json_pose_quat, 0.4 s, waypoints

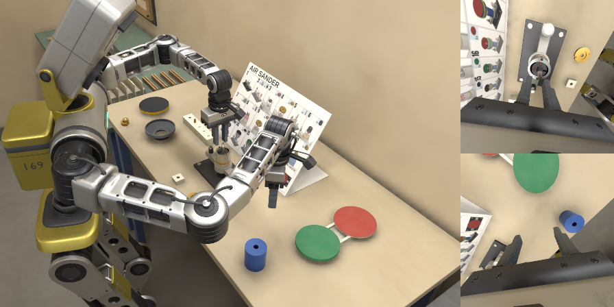R 516 -182 162, 0 0 -100, -35 -94 0, 64. L 433 115 145, 0 0 -100, -94 -35 0, 22. Base. Camera 220 -947 934, 18 77 -62, 97 -22 0
{"right": {"position": [0.516, -0.182, 0.162], "rotation": [0.000, 0.985, -0.175, 0.000], "gripper": 0.064}, "left": {"position": [0.433, 0.115, 0.145], "rotation": [0.001, 0.821, -0.571, 0.001], "gripper": 0.022}, "base": [0.000, 0.000, 0.000]}

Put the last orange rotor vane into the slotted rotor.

{"right": {"position": [0.516, -0.183, 0.163]}, "left": {"position": [0.431, 0.126, 0.160], "rotation": [0.001, 0.873, -0.488, 0.002]}, "base": [-0.001, 0.000, 0.000]}
